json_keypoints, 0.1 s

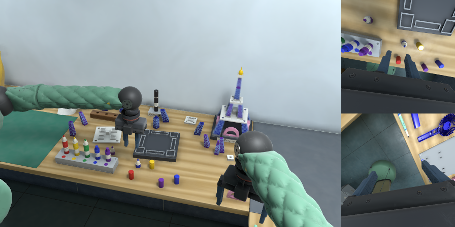R 537 -442 1049, 0 0 -100, 0 -100 0, 110. L 751 62 917, -1 0 -100, 27 -96 0, 34. Base. Camera -110 -560 1767, 74 39 -55, 48 -87 3
{"right": {"points": [537.3, -442.4, 1168.5, 536.9, -377.1, 1048.6, 537.0, -507.1, 1048.4]}, "left": {"points": [751.4, 61.9, 1037.4, 757.9, 36.0, 917.4, 743.3, 87.5, 917.4]}, "base": [0.0, 0.0, 0.000]}

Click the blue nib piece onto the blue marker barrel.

{"right": {"points": [537.0, -442.6, 1168.4, 536.7, -377.4, 1048.5, 536.8, -507.4, 1048.3]}, "left": {"points": [759.3, 44.1, 1001.9, 766.4, 17.8, 882.0, 751.9, 69.4, 881.8]}, "base": [0.0, -0.1, 0.000]}
